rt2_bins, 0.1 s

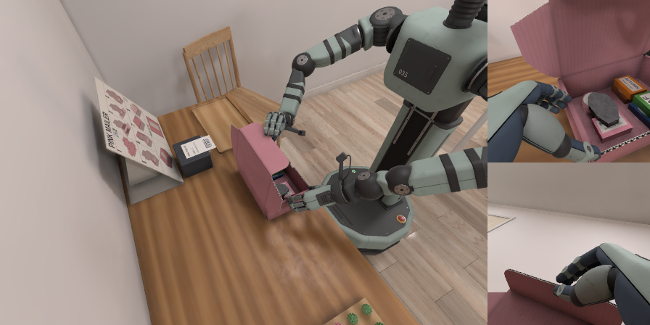R 620 -22 1017, 66 75 -3, 5 -1 100, 3, tips 11 31 105, 17 44 105, 4 48 105, -12 49 105. L 601 115 879, 3 -65 -76, -100 -6 1, 70, tips 13 2 104, 18 -80 105, 3 -80 105, -10 -81 102. Base. Camera 900 433 1528, -23 -60 -76, -90 42 -6

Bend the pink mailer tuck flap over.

0 122 125 134 129 142 127 229 128 125 128 128 132 128 128 131 128 128 131 128 128 128 128 128 128 128 36 128 128 128 128 128 128 128 128 128 128 128 128 128 128 128
